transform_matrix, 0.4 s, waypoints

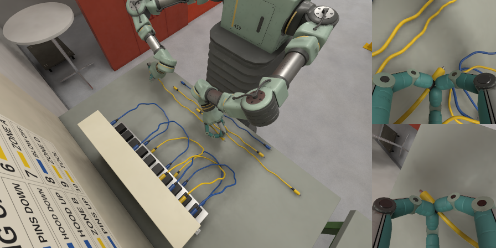R 386 -364 61, 1 -67 -74, -1 74 -67, 3, tips 0 -8 129, 10 4 133, -10 3 133. L 417 176 64, 12 66 -74, 14 73 67, 7, tips 0 11 131, 11 -5 133, -10 -4 133. Base. Camera 762 331 839, -31 -36 -88, -71 70 -3
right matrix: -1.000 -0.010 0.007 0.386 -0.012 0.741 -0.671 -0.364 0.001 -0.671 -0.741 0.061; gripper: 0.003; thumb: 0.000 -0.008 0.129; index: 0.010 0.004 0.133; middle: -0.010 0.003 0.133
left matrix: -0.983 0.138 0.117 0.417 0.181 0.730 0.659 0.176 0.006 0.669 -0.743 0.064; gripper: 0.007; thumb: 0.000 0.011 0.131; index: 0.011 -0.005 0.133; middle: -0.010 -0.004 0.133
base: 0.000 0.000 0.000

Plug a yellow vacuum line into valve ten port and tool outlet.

right matrix: -0.899 -0.327 0.290 0.426 -0.437 0.678 -0.592 -0.341 -0.003 -0.659 -0.752 0.095; gripper: 0.000; thumb: 0.000 -0.007 0.129; index: 0.000 0.000 0.126; middle: 0.001 0.000 0.125
left matrix: -0.848 0.398 0.349 0.443 0.529 0.637 0.560 0.149 0.001 0.660 -0.751 0.127; gripper: 0.000; thumb: 0.000 0.008 0.129; index: 0.003 -0.002 0.128; middle: -0.003 -0.001 0.128
